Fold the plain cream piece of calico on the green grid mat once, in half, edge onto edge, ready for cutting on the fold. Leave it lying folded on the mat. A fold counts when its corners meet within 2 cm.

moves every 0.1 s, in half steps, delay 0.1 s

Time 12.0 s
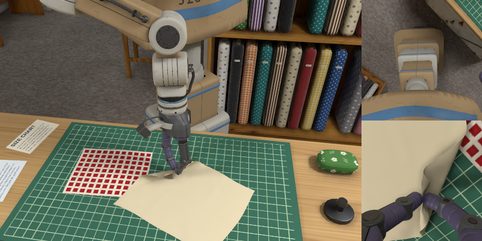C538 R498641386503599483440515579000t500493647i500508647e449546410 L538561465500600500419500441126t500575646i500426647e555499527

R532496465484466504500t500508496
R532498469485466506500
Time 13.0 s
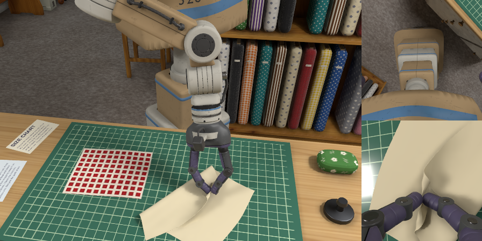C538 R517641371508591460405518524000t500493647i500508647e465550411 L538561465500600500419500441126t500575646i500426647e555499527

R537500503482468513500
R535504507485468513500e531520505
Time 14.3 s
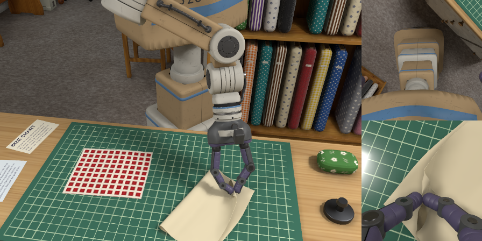C538 R528643374510587451401503487000t500493647i500508647e477552414 L538561465500600500419500441126t500575646i500426647e555499527

R502498506491494501500t500483500i500515500
R498498501490496500500t500473500i500527500
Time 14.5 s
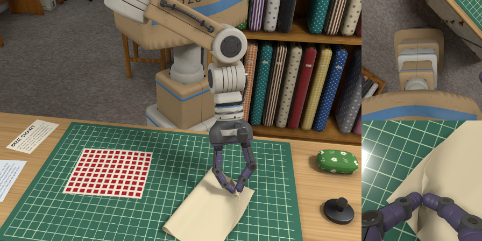C538 R529643374510585449401501483003t500490646i500509646e478552415 L538561465500600500419500441126t500575646i500426647e555499527

R497498500490496500500t500473500i500527501e498512497
R497498502490496500500t500484499
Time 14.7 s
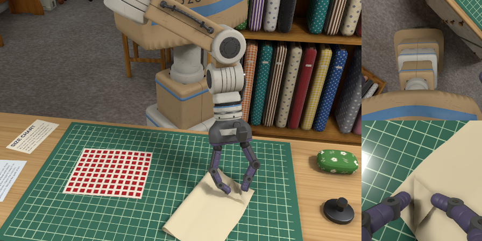C538 R529643374511584447402501482033t500474647i500524647e478552415 L538561465500600500419500441126t500575646i500426647e555499527

R497498502490498500500e495516496
hold
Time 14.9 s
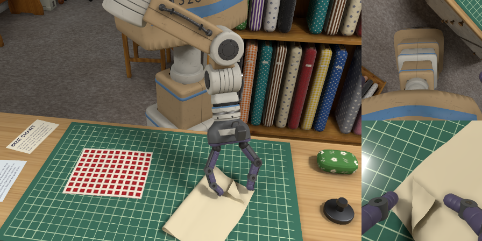C538 R529643374511582444402500481054t500464646i500534647e477553414 L538561465500600500419500441126t500575646i500426647e555499527

R501498502497500500500
hold
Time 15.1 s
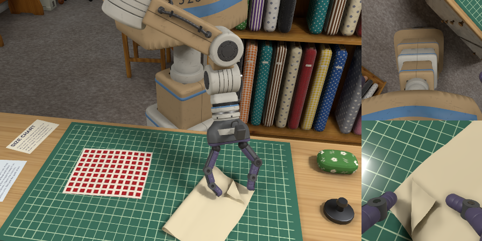C538 R529643374512581443402500481056t500463646i500536647e477554414 L538561465500600500419500441126t500575646i500426647e555498527

hold
R504502502
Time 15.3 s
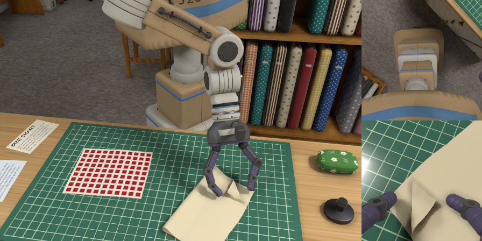C538 R529644374512581443402500481056t500463646i500536647e477555414 L538561465500600500419500441126t500575646i500426647e555498527

R508508501
R512508503
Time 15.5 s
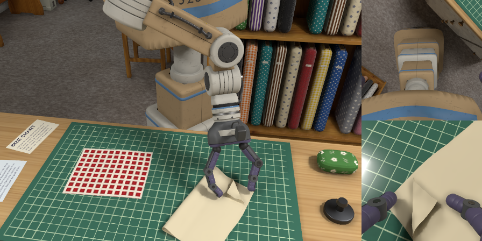C538 R529644374512581443402500481056t500463646i500536647e477555414 L538561465500600500419500441126t500575646i500426647e555498527

R517500507
R519490509
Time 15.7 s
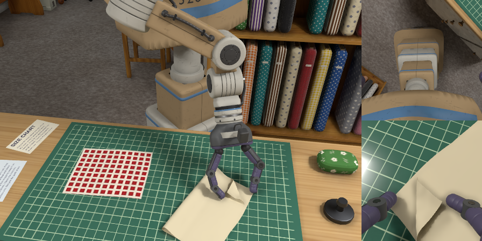C538 R531645374512581443402500481056t500463646i500536647e478556414 L538561465500600500419500441126t500575646i500426647e555498527

R519482509
R519480509
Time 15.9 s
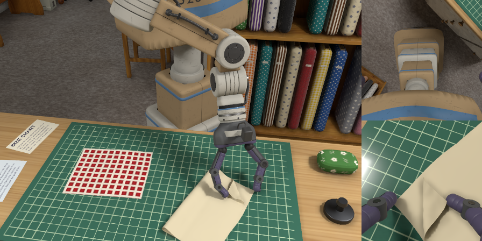C538 R533644374512581443402500481056t500463646i500536647e481556415 L538561465500600500419500441126t500575646i500426647e555498527

R521484509
R524486510
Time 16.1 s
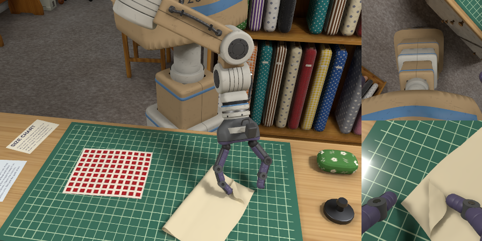C538 R534643375512581443402500481056t500463646i500536647e481555416 L538561465500600500419500441126t500575646i500426647e555498527

R525488511
R527490510
